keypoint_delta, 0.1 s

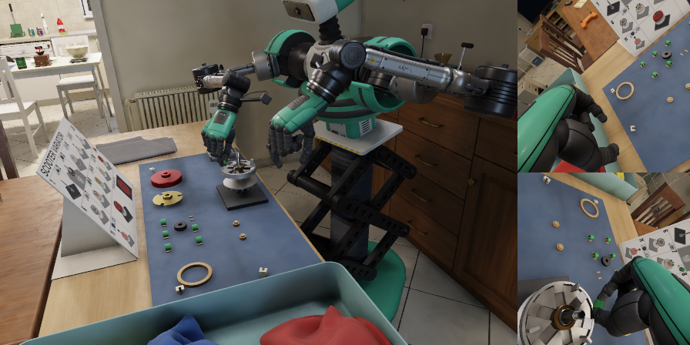R -128 435 1018, -10 99 7, -42 2 -91, 1, tips 15 35 124, 16 58 125, 6 44 66, -10 41 58, -21 41 52. L 43 313 716, 0 100 0, 98 0 22, 20, tips 15 -22 124, 15 -71 125, 6 -43 74, -10 -40 66, -21 -39 60. Base. Camera 572, -3 43 90, 100 6 0

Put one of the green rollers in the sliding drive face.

R520490520489499495498499501t501509497i502492498m500500498r499501499l500500499 L500500500496501499504501501t500500500i500500500m500500500r500499499l500500500
